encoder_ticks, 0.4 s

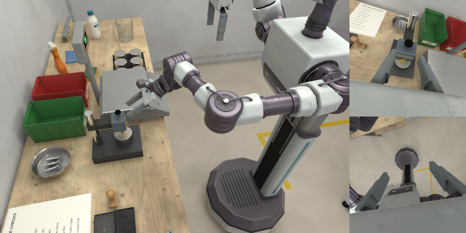R joints 159 20 -109 106 -83 63 167, 360 -115 1377, 0 0 -100, 0 -100 0, 104. L joints 87 5 -81 80 -76 -56 153, 706 -23 1124, 81 0 -58, 0 -100 0, 52. Torso joints 808. Camera 662 646 1788, -14 -66 -74, -98 19 1
3854,2281,804,3249,1099,2764,3950,104,3043,2107,1129,2960,1178,1414,3786,52,808

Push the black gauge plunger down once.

3855,2281,803,3247,1098,2766,3948,104,3073,2088,1119,2814,1319,1483,3609,0,808
